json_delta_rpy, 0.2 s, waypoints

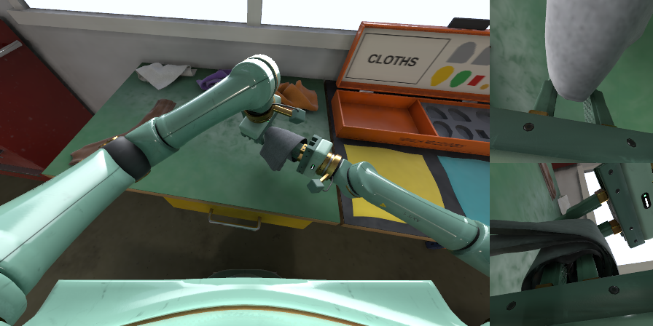R 478 -94 906, 58 82 -3, 0 3 100, 12. L 511 -55 896, 25 -18 -95, -78 55 -31, 28. Base. Head 0 57. Camera 169 0 1281, 54 0 -84, 0 -100 0

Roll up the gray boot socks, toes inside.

{"right": {"position": {"x": -1.5, "y": -2.1, "z": 0.5}}, "left": {"position": {"x": 0.4, "y": -0.1, "z": 0.4}, "rotation": {"roll": 0.0, "pitch": -0.5, "yaw": 0.0}, "grip": 0.23}, "base": {"forward": 0.0, "left": -0.1, "turn_left": 0.0}, "head": {"pan": 0.2, "tilt": -0.1}}
